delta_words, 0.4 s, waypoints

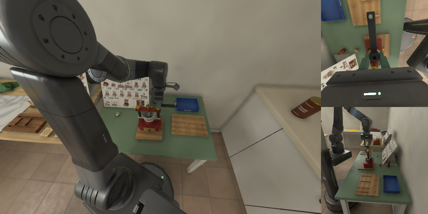R -5 485 422, 1 100 0, -7 0 -100, 29. Base. Head -61 50. Camera 776, 0 77 64, 100 0 0

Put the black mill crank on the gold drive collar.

R left 77 up 33 away 16 tipaway 0 close 10 B500500500
